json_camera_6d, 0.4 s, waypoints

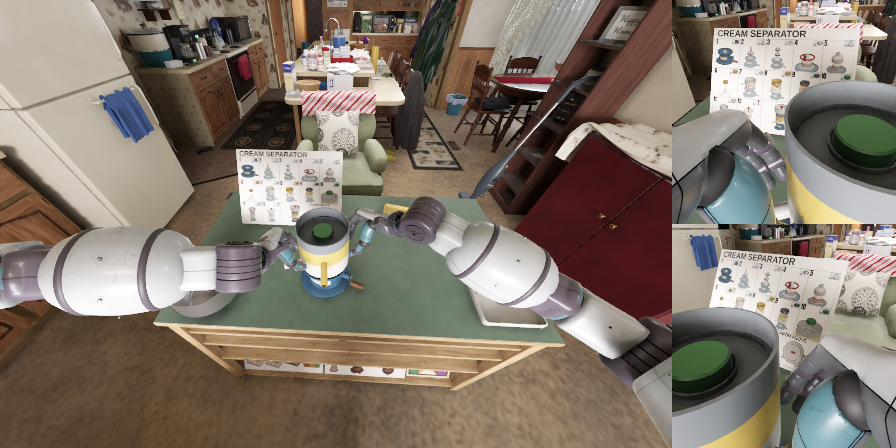R 43 57 692, -49 68 54, -21 -70 69, 50, tips 22 23 153, 30 93 155, 6 93 155. L -113 95 656, 44 47 76, 41 64 -64, 50, tips 21 -23 153, 30 -93 154, 5 -93 154. Base. Head 0 45. Camera 1458, 0 -71 -71
{"right": {"position": [0.043, 0.057, 0.692], "rotation": [-0.844, -0.225, -0.486, -0.210, -0.697, 0.686], "gripper": 0.050, "thumb": [0.022, 0.023, 0.153], "index": [0.030, 0.093, 0.155], "middle": [0.006, 0.093, 0.155]}, "left": {"position": [-0.113, 0.095, 0.656], "rotation": [0.795, -0.599, -0.089, 0.414, 0.645, -0.643], "gripper": 0.050, "thumb": [0.021, -0.023, 0.153], "index": [0.030, -0.093, 0.154], "middle": [0.005, -0.093, 0.154]}, "base": [0.000, 0.000, 0.000], "head": [0.002, 0.784]}

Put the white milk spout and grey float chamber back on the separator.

{"right": {"position": [0.041, 0.067, 0.696], "rotation": [-0.838, -0.234, -0.493, -0.208, -0.698, 0.685], "gripper": 0.036, "thumb": [0.027, 0.027, 0.153], "index": [0.030, 0.090, 0.154], "middle": [0.006, 0.092, 0.154]}, "left": {"position": [-0.109, 0.102, 0.661], "rotation": [0.797, -0.596, -0.099, 0.403, 0.647, -0.648], "gripper": 0.035, "thumb": [0.025, -0.026, 0.154], "index": [0.031, -0.088, 0.154], "middle": [0.005, -0.092, 0.154]}, "base": [0.000, 0.000, 0.000], "head": [0.005, 0.785]}
